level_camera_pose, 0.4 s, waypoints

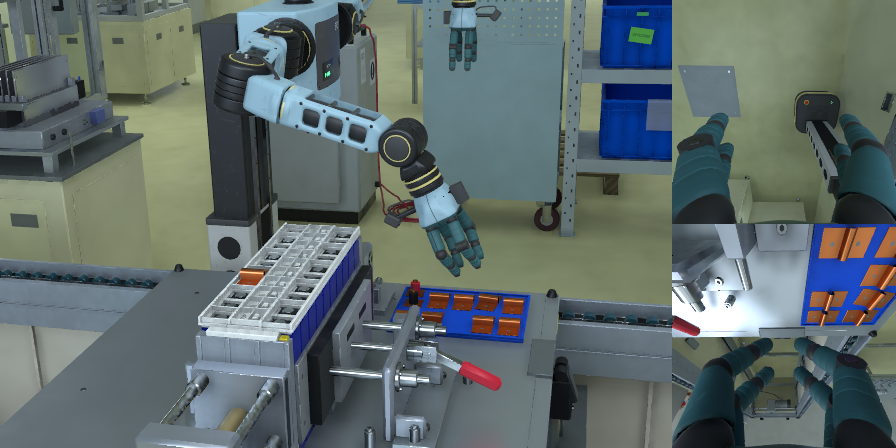R 194 569 1438, 45 89 -12, 25 0 97, 21, tips 19 -19 131, 19 18 131, -19 19 132, -19 -19 132. L 304 397 2350, 0 100 0, -25 0 -97, 112, tips 19 66 131, 19 -66 131, -19 -66 131, -19 66 131. Base. Camera 734, -1 33 94, 100 3 0
R549642609545589488525500597021t500500500i500500500m500500500r500500500 L576599837500600500475500403112t500500500i500500500m500500500r500500500 B500500500

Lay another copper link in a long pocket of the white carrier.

R573666627545588488525500597021 L576599838
